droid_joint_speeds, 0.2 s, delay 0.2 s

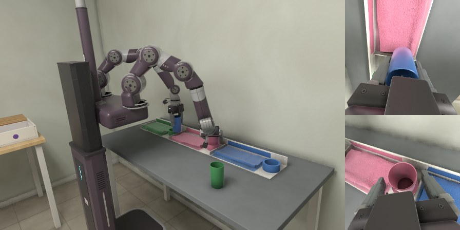R joints 48 38 68 61 90 50 -164, 437 -351 80, 67 40 -62, 53 -85 2, 88. L joints -36 42 35 71 0 31 -55, 419 -68 108, 0 0 -100, -100 1 0, 57. Torso joints 786. Base. Camera -525 -1181 593, 61 74 -28, 76 -65 -7

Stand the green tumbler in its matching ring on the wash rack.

[0.33, -0.46, -0.09, 0.42, -0.52, -0.12, 0.25, 0.02, 0.00, 0.00, 0.00, 0.00, 0.00, 0.00, 0.00, 0.49, 0.000, 0.000, 0.000, 0.00]
